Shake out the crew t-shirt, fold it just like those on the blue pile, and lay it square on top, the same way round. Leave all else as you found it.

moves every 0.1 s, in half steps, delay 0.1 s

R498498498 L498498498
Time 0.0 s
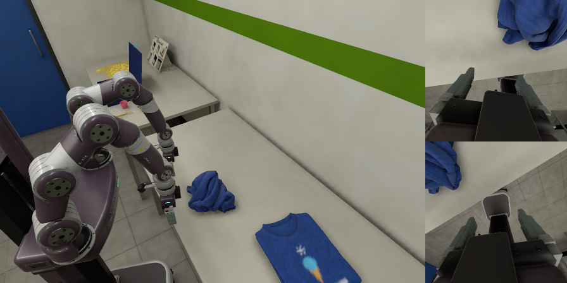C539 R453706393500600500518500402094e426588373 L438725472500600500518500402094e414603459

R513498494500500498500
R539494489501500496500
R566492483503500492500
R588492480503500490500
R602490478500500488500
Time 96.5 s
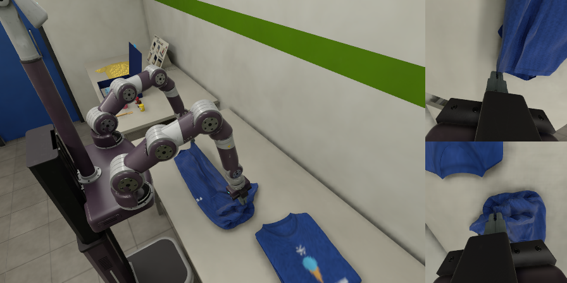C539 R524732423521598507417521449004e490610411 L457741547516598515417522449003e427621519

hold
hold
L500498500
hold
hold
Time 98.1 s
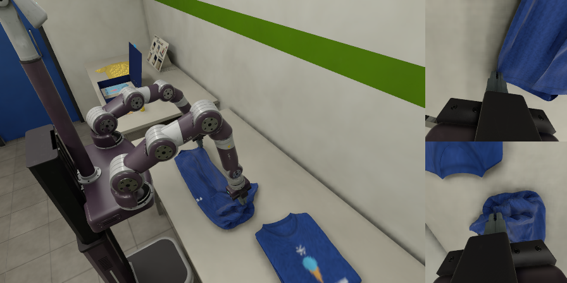C539 R524732423521598507417521449004e490610411 L469756551511599508415514449003e433641521

hold
L498498498
hold
L498498498
L496498499
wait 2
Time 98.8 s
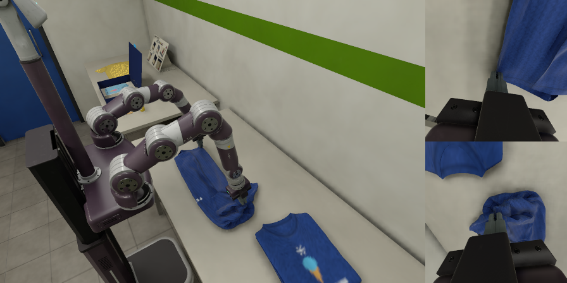C539 R524732423521598507417521449004e490610411 L468756551511599509415514449003e433641521

hold
L500498498500500500537
hold
hold
hold
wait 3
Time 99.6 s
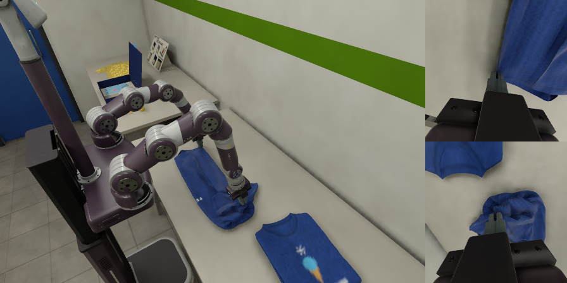C539 R524732423521598507417521449004e490610411 L468756551511599509415514449014e433641521

hold
hold
hold
L496482499498500500500
L494466497496500503500
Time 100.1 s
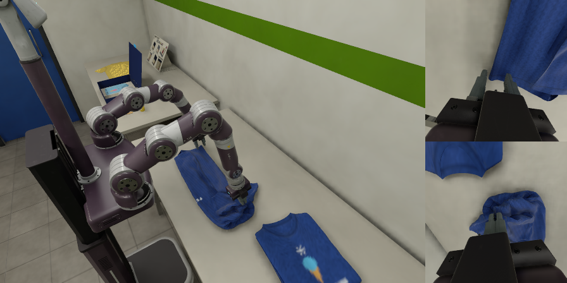C539 R524732423521598507417521449004e490610411 L468756551511599509415514449040e433641521

L489448495495500507500
L480440489493500509500
L465450478493500509500
L449468466493500509500
R498498500 L440482460493500507500
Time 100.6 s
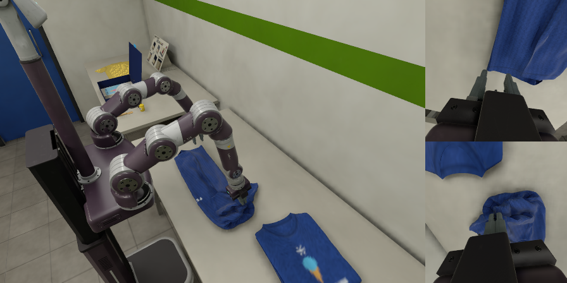C539 R524732423521598507417521449004e490610411 L464744549506600504415507448040e431629520

L440488460495500507500
L451494468495500505500
L465496478497500504500
L480498489
hold
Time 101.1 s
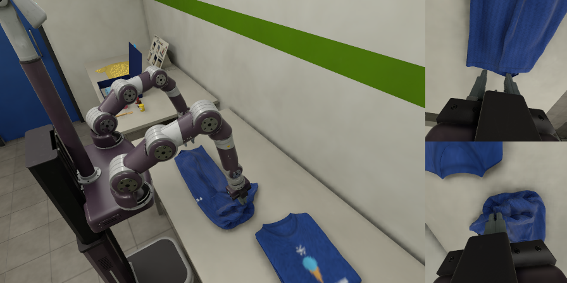C539 R524732423521598507417521449004e490610412 L452741540501600500415501448040e428622519

hold
hold
L498510498
L498526498
L499542496
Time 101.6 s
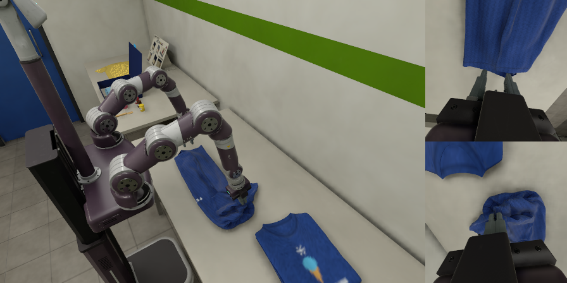C539 R524732423521598507417521449004e490610412 L451743540500600500414500448040e428622519

L501550496
L499554496
L497554494
L497544494
L499530496
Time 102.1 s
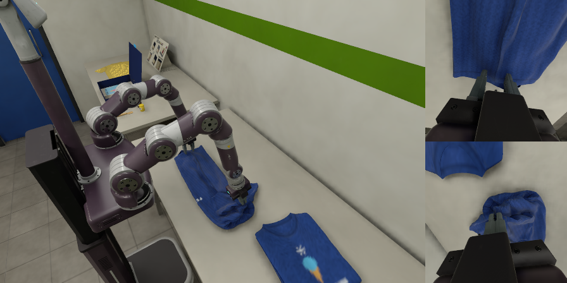C539 R524732423521598507417521449004e490610412 L451757539500600500414500448040e430634520

L500514498
hold
hold
L498500500500500500497
hold
L498498500500500500497
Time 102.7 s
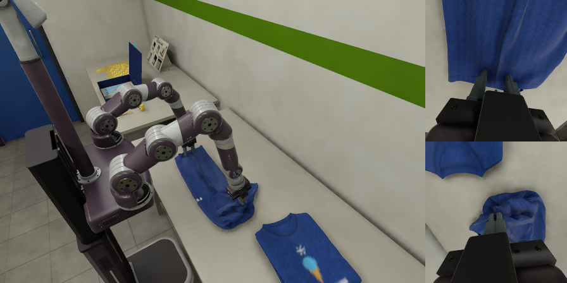C539 R524732423521598507417521449004e490610412 L451760539500600500414500448037e431638521

hold
L498500498500500498497
hold
L498500500500500500497
hold
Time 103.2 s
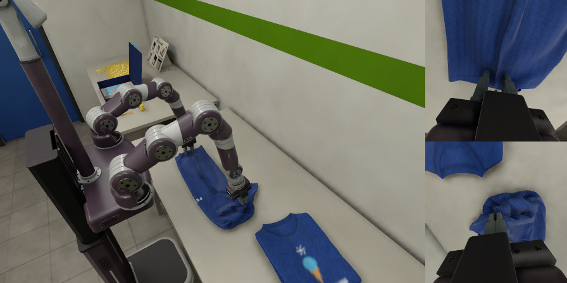C539 R524732423521598507417521449004e490610412 L451760539501600499414500448031e431638521

L500500500500500500497
hold
L500500500502500500497
hold
L498500498500500500497
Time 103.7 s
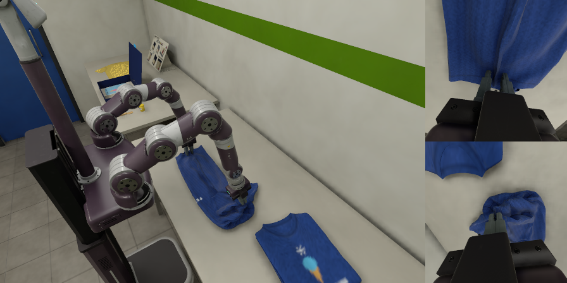C539 R524732423521598507417521449004e490610412 L451760539500600500415500448023e431638521

hold
L498500500500500498497
hold
L500500500500500500497
hold
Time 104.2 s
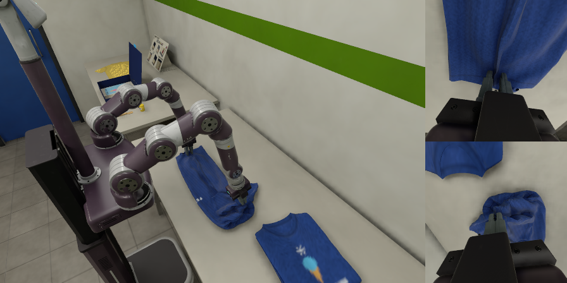C539 R524732423521598507417521449004e490610412 L451760539501600499415500448018e431638521

L498500500500500500497
L498500498
L498500498502500500497
hold
L498500500500500500497
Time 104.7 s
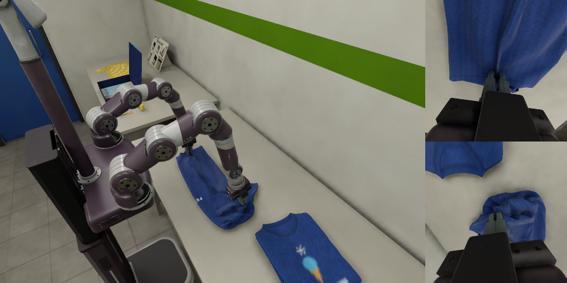C539 R524732423521598507417521449004e490610412 L451760539500600500415500448011e431638521

hold
L500500500500500500497
hold
L498500498
hold
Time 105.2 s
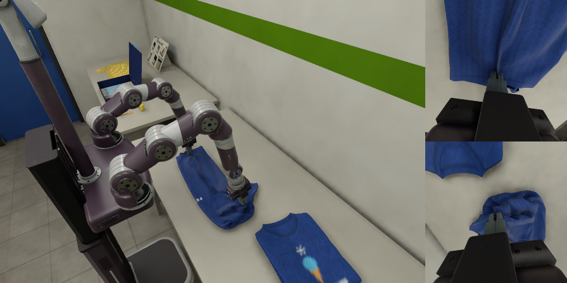C539 R524732423521598507417521449004e490610412 L451760539500600500415500448003e431638521

hold
L498500498500500500507
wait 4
R498494500502498498500 L500484502501500492490
R500490500501498494500 L499462506502502486500
R500482502503500492500 L497432508504502483500
R500478502503500490500 L497410508506500485500
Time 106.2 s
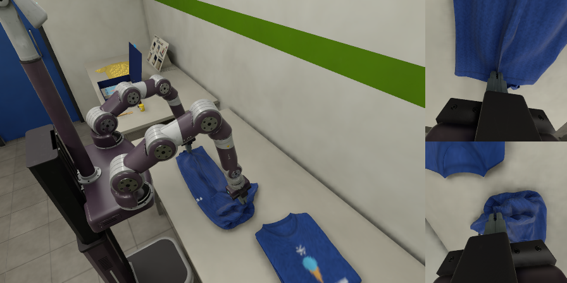C539 R525731423523597508418524449004e490609411 L451755540507600501415506448002e429634521

R500474500503500490500 L499400506507500489500
R502472500505500489500 L503400504507500489500
R502470502504500487500 L506402503510500487500
R504464503506500485500 L509404505514500484500
R509448505508500481500 L511402509520498481500
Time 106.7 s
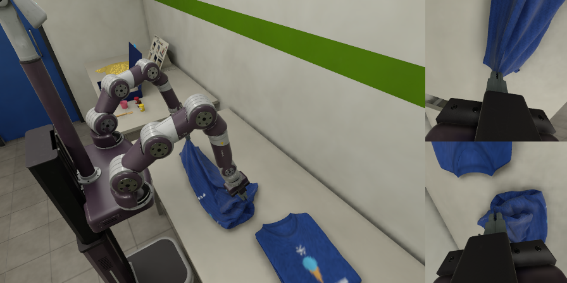C539 R525724424533594511421534450004e486604411 L452729541519598510416521449002e421612516

R511430509509500477500 L512400511523498479500
R513416510509500475500 L514400512523498479500
R515408508509500477500 L516400512523498479500
R517404510509500479500 L518400514523498479500
R520402513508500481500 L520400515522498481500
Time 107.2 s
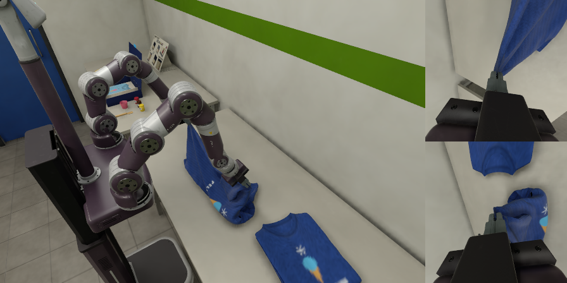C539 R529703426551584519430553453004e477592408 L456703544536588530424547455002e406598500

R520400513508500481500 L520398515520498481500
R518398514507500479500 L520400513520498481500
R515394510507500479500 L520400513522498481500
R515392508507500479500 L520400513522498481500
R519394510509500479500 L520400515523498479500
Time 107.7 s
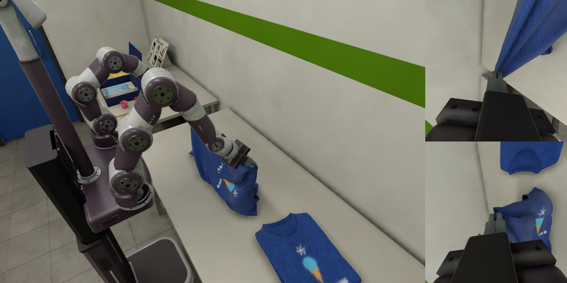C539 R534677430565572524441568457004e461579403 L462677548549574546434566465002e395589488

R522398511509500479500 L522398515523498479500
R524400513509498479500e473490492 L524396515519498479500e481472480
R524402513509498479500e460484485 L524396517515500480500e486468488
R526402515509500479500e475496491 L527398519515502480500e489472491
R527402519509500479500e468494490 L529400518516502482500e493476495
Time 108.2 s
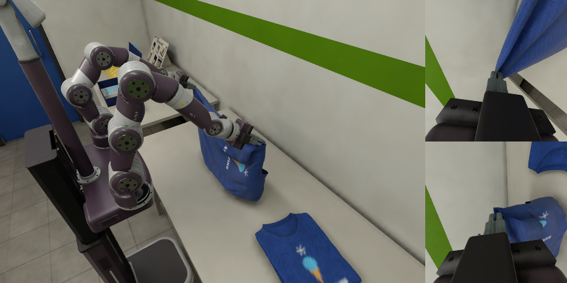C539 R540651433577556529455581463004e448572398 L468651553561555558448582477002e389583482

R529400520511498476500e481496496 L533398518515502480500e500474498
R529400520511498476500e490500497 L533400518513502480500e502476500
R533398522509500479500e490496497 L533400520513502480500e504476501
R535400522509500479500 L531402520515502480500e504484501
R535402520511498476500 L533404520515502480500e506494501
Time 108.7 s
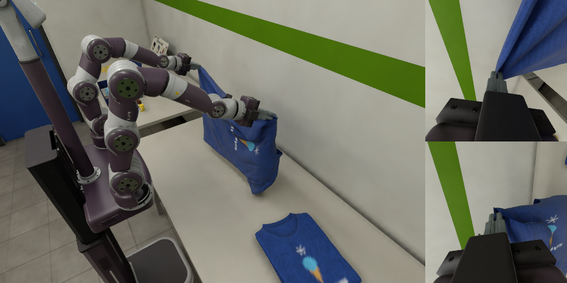C539 R549625439586538534471591470004e442570397 L477625558569536562462592489002e388576482

R535406518511498476500 L533408518515502480500e508498503
R526426515508500481500 L526426515512500484500
R518448512506500487500 L519448510509500489500
R507472505 L509474505505500493500
R500490500
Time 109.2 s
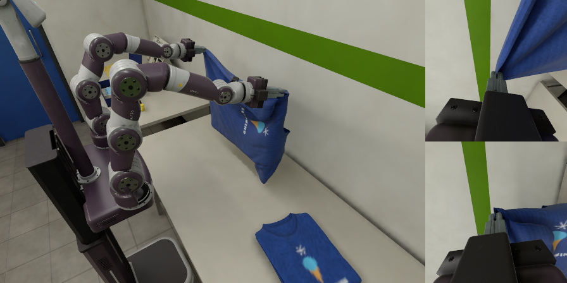C539 R557607443590522537486596477004e443570397 L484607563573520565475597498002e390575483

hold
R498498498500500498500
hold
hold
hold
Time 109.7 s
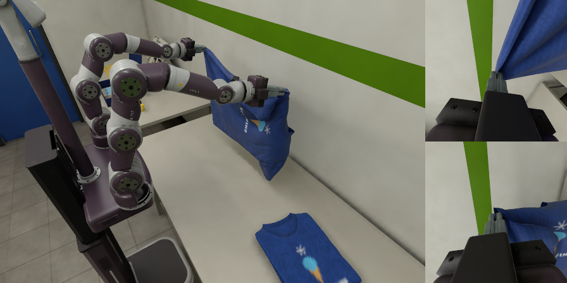C539 R557606443590522537487596477004e444570397 L484606563574519565475597499002e390575483

hold
R496496497
hold
R496496497
hold
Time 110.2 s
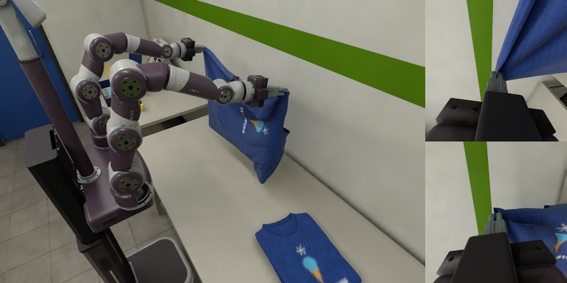C539 R556606443590522537486596477004e443570397 L484606563574519565475597499002e390575483

hold
hold
hold
hold
hold
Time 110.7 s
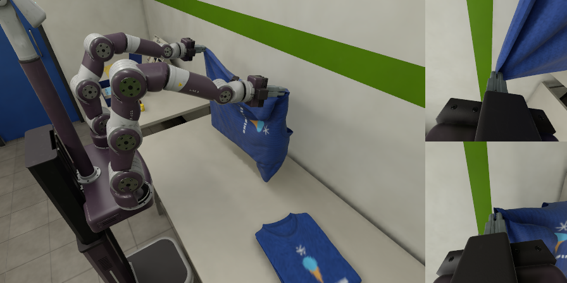C539 R556606443590522537486596477004e443570397 L484606563574519565475597499002e390575483

hold
hold
hold
hold
hold
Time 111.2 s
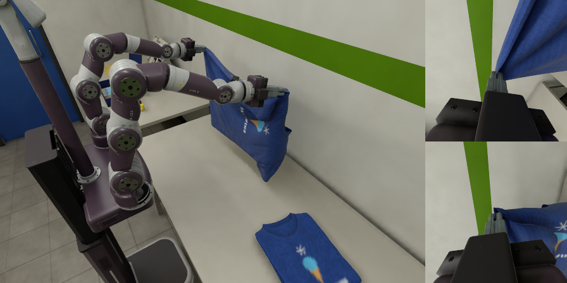C539 R556606443590522537486596477004e443570397 L484606563574519565475597499002e390575483

hold
hold
hold
hold
hold
hold
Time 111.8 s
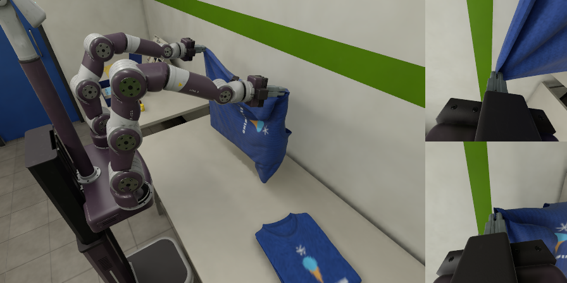C539 R556606443590522537486596477004e443570397 L484606563574519565475597499002e390575483

hold
hold
hold
hold
hold
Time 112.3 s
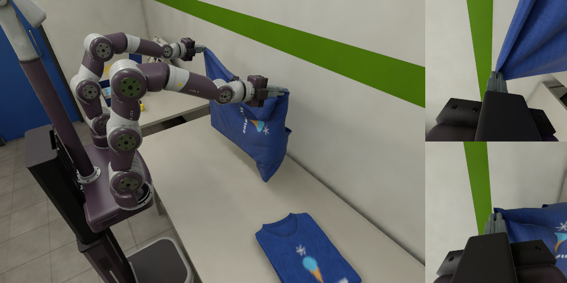C539 R556606443590522537486596477004e443570397 L484606563574519565475597499002e390575483

hold
hold
hold
hold
hold
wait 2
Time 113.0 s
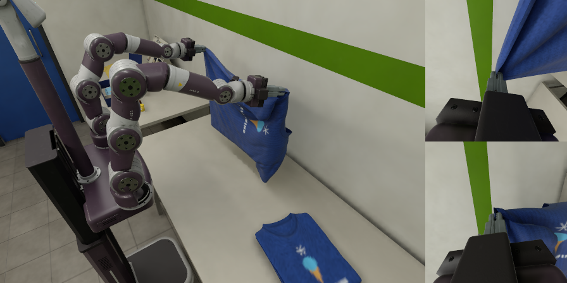C539 R556606443590522537486596477004e443570397 L484606563574519565475597499002e390575483

hold
R560424524517500459500 L555426535526504466500
R609364544531498427500 L603366563546510439500
R589396534525500442500 L587400547536510451500
R531474504507502479500 L528476512512504482500
R452560460487504522500 L445558465485498520500
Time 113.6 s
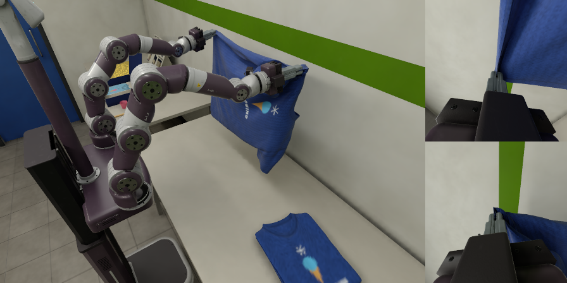C539 R570589449592490538515598489004e457576403 L497590571577489563500598518002e402581493

R399612427474506550500 L390612432466496547500
R415588437480506543500 L407590442471498538500
R479526477492504515500 L474526483490500513500
R562442528509500475500 L562442540515502480500
R604384557521498447500 L610386568534502455500
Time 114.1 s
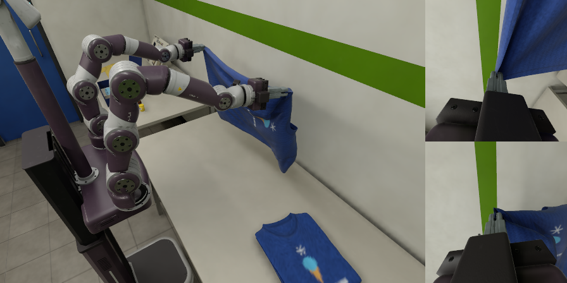C539 R558603438593512534496597478004e446571398 L484604562577510563483598505002e391576484

R579406544518498455500 L581408550529502462500
R517470508506500483500 L517470510510500485500
R441552464489502524500 L436552460485498520500
R394606435479504551500 L390608430466498547500
R419590450482504545500 L414590447471498538500
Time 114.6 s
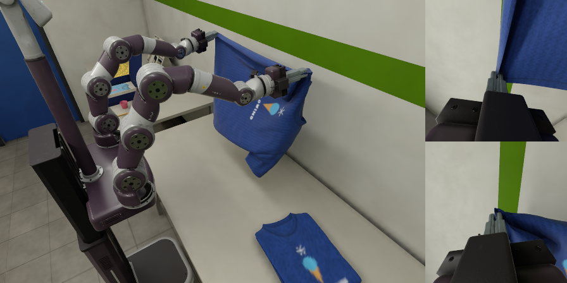C539 R571594445593493535513598484004e453574400 L497595570577492563497599516002e398579489

R474542483 L472544484
R511516507 L511518509495500507500
hold
hold
hold
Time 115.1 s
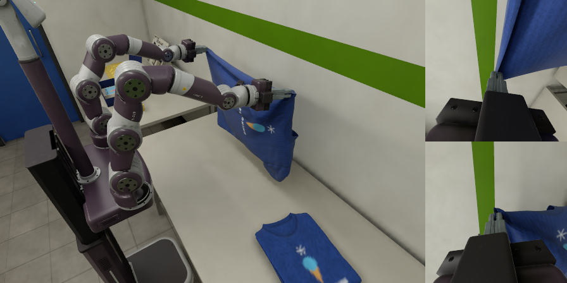C539 R562606439593515533493597476004e446571398 L487607563577514563480598503002e391576484

hold
hold
hold
hold
hold
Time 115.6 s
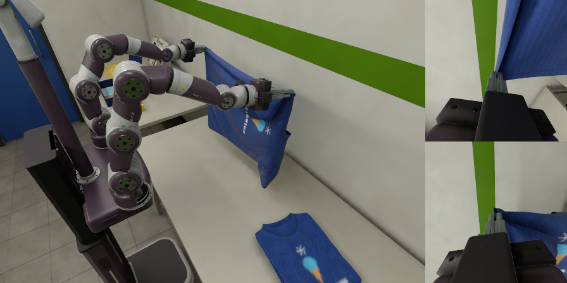C539 R560605438593514533494597476004e446571397 L486606563577514563480598503002e391576484

hold
hold
hold
hold
hold
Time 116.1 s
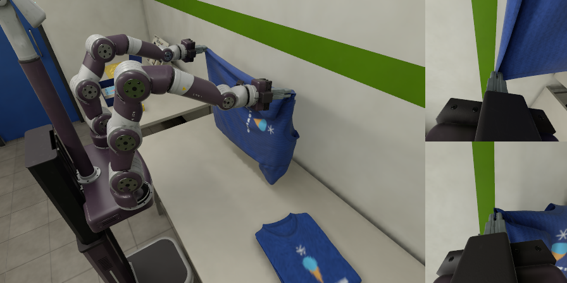C539 R561605438593514533494597476004e446571397 L486606563577514563480598503002e391576484

hold
hold
hold
hold
hold
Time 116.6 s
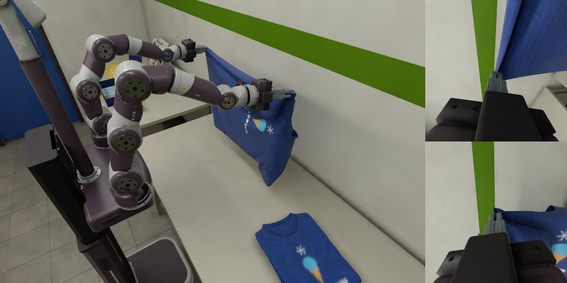C539 R561606439593514533494597476004e446571397 L486607563577514563480598503002e391576484

hold
hold
hold
hold
hold
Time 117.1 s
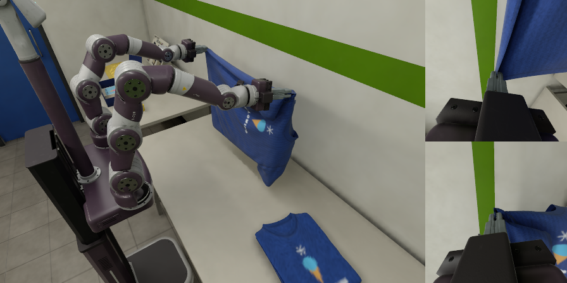C539 R561606439593514533494597476004e446571397 L486607563577514563480598503002e391576484

hold
hold
hold
hold
B505503500
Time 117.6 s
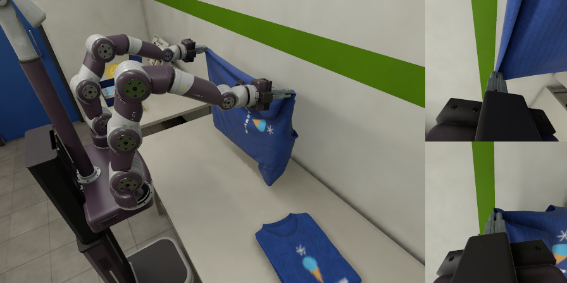C539 R561606439593514533494597476004e446571397 L486606563577514563480598503002e391576484

B516508499
B530515498
B542521497
B549525497
B550526497
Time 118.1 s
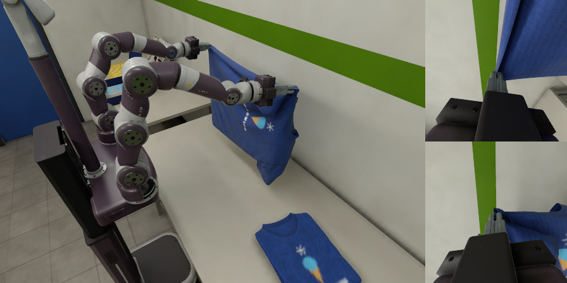C539 R566605447594514533494597476004e453571408 L492605571577513563481598503002e398576495

B545524497
B536519498
B523512499
hold
hold
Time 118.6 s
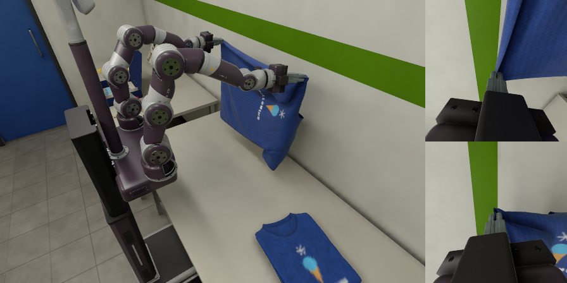C539 R580606469594514532493597476004e464571427 L507607594577514562480598503002e410576514

hold
hold
hold
hold
hold
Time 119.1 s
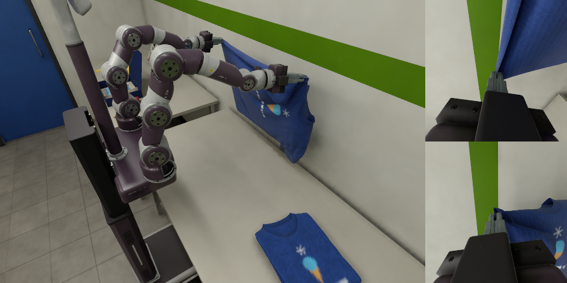C539 R579606467594514532493597476004e465571428 L506606592577514562480598503002e411576515

hold
hold
hold
hold
R514498512 L512498511
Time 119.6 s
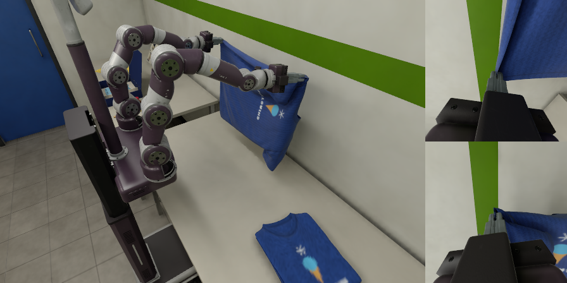C539 R579605467594514532493597476004e464571428 L506606592577514562480598503002e411576515

R528498525502498498500 L525496523502500498500
R541498537503498496500 L539496537504498497500
R549498546505496495500 L547498546503498496500
R554498553507496495500 L549496550505498493500
R552500554507494493500 L545494550505498493500
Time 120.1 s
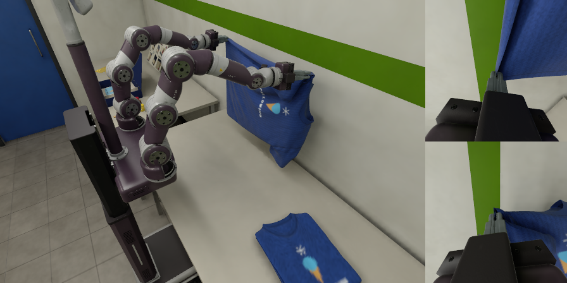C539 R588606474593512533495597478004e473575432 L514606600577512562482598504002e418580521

R538502545507494495500 L534494542505498495500
R520510532506494499500 L518502530502498500500
R491528505501496508500 L489526506495498509500
R465548480494498517500 L461548483490498515500
R453558468490500519500 L448560471488498516500
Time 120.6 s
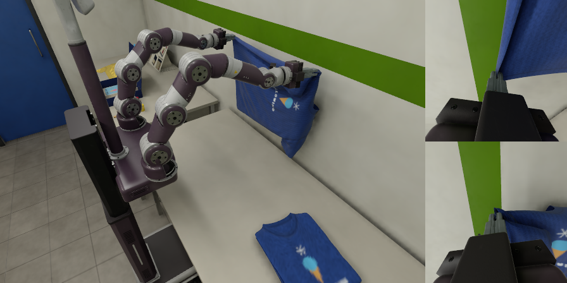C539 R597610485592511538496598482004e482580437 L522609609576511564482598505002e426585528

R451562468490502517500 L450564470488498516500
R454564474492502517500 L454566472490498515500
R457566478492502517500 L456570474490498515500
R456564476492502517500 L454568474490498515500
R454562472492500515500 L452562472488500514500
